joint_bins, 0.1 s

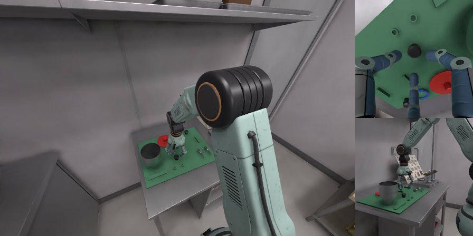R joints 6 19 111 1 43 -25, 436 -46 84, 0 -1 -100, 94 33 -1, 48, tips 0 -32 146, 28 16 147, -28 16 146. Torso joints 280. Base. Camera 48 167 665, 70 -39 -60, -49 -87 0

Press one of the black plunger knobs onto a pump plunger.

128 128 128 128 128 128 86 128 128 128 128 128 128 128 128 128 128 128 128 128
